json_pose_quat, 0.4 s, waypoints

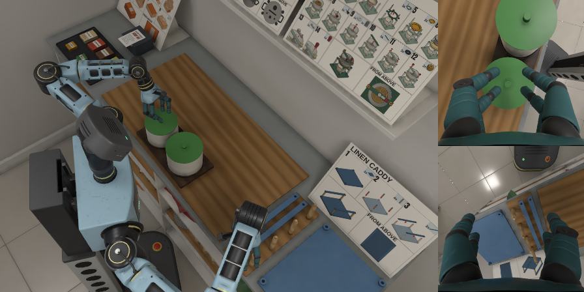R 420 -249 274, 0 0 -100, 0 100 0, 112, tips 19 -66 131, 19 66 131, -19 66 131, -19 -66 131. L 262 376 196, 26 -31 -91, -77 -63 -1, 35, tips 19 25 131, 19 -25 131, -19 -25 131, -19 25 131. Base. Camera 189 -650 1492, 17 53 -83, 97 -25 4
{"right": {"position": [0.420, -0.249, 0.274], "rotation": [0.001, 0.000, -1.000, 0.001], "gripper": 0.112, "thumb": [0.019, -0.066, 0.131], "index": [0.019, 0.066, 0.131], "middle": [-0.019, 0.066, 0.131], "ring": [-0.019, -0.066, 0.131]}, "left": {"position": [0.262, 0.376, 0.196], "rotation": [0.086, 0.884, -0.419, 0.188], "gripper": 0.035, "thumb": [0.019, 0.025, 0.131], "index": [0.019, -0.025, 0.131], "middle": [-0.019, -0.025, 0.131], "ring": [-0.019, 0.025, 0.131]}, "base": [0.000, 0.000, 0.000]}

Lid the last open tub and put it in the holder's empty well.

{"right": {"position": [0.420, -0.249, 0.275]}, "left": {"position": [0.245, 0.362, 0.223], "rotation": [0.091, 0.882, -0.422, 0.187], "gripper": 0.034, "index": [0.019, -0.026, 0.131], "middle": [-0.019, -0.026, 0.131]}}
